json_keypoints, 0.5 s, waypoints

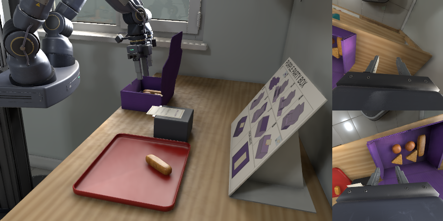R 475 -121 137, 16 -6 -99, 42 91 1, 44. L 498 219 109, 17 -1 -99, 1 100 -1, 50. Base. Camera 509 -1215 437, 5 92 -38, 100 -4 5
{"right": {"points": [455.8, -113.5, 255.2, 461.6, -150.0, 136.6, 488.2, -92.0, 137.2]}, "left": {"points": [477.7, 220.2, 227.5, 498.7, 254.4, 109.1, 498.0, 184.3, 109.5]}, "base": [0.0, 0.0, 0.000]}

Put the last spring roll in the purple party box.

{"right": {"points": [443.4, -291.8, 255.8, 440.6, -331.3, 137.5, 480.0, -276.0, 137.6]}, "left": {"points": [477.7, 219.8, 227.6, 498.7, 254.1, 109.2, 497.9, 184.0, 109.6]}}
